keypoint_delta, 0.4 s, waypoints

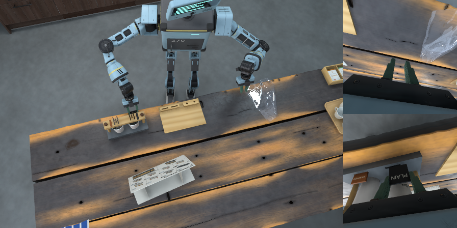R -274 1897 842, 15 86 -49, 96 0 28, 49. L 504 1738 938, 9 94 -33, 97 0 25, 26. Base. Camera 2741, 0 92 40, 100 0 0

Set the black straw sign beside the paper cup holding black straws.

R485503489508499502489499496 L500501501499500497499499498 B500500500
